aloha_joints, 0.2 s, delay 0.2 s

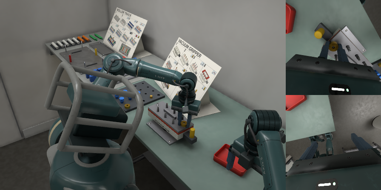R joints 125 59 -88 104 -63 115 -128, 376 -282 199, 0 0 -100, 0 -100 0, 110. L joints 126 21 -118 84 -56 82 83, 491 100 96, 0 0 -100, -51 86 0, 27. Torso joints 255. Base. Camera -160 -534 821, 48 69 -54, 82 -57 -1
[2.196, 0.373, -2.062, 1.474, -0.971, 1.431, 1.448, 0.24, 2.175, 1.022, -1.539, 1.820, -1.098, 2.006, -2.231, 1.00, 0.255, 0.000, 0.000, 0.000]

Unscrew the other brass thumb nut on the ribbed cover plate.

[2.294, 0.318, -2.217, 1.479, -0.840, 1.344, 2.346, 0.16, 2.176, 1.021, -1.539, 1.819, -1.097, 2.007, -2.231, 1.00, 0.255, 0.000, 0.000, 0.000]
